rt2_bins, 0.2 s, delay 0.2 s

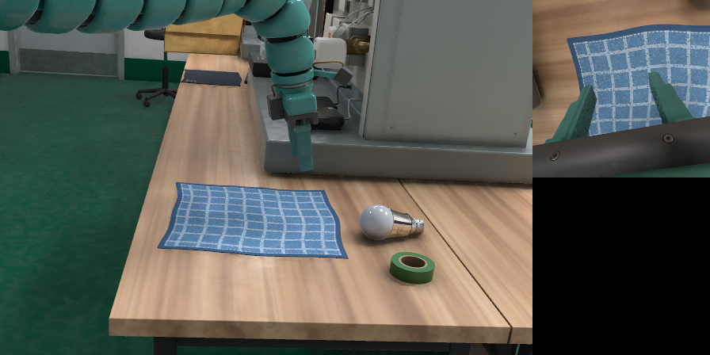R 783 -375 98, 19 -9 -98, -62 -78 -5, 61. Camera -44 -985 421, 73 60 -34, 66 -75 7

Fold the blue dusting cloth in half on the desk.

0 129 154 123 134 135 120 170
